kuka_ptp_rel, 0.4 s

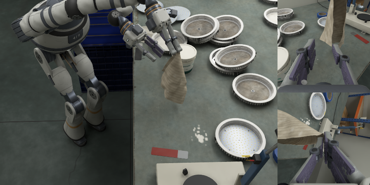R joints 152 -20 53 30 101 67 -28, 667 32 1035, 80 -17 -57, 56 -12 82, 1. L joints 148 22 68 119 -137 -84 110, 550 64 930, 92 7 -38, 7 -100 0, 39. Torso joints 344. Camera 1235 -724 1761, -50 50 -71, 72 70 -2

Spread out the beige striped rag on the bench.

R: GRIP(0.0)
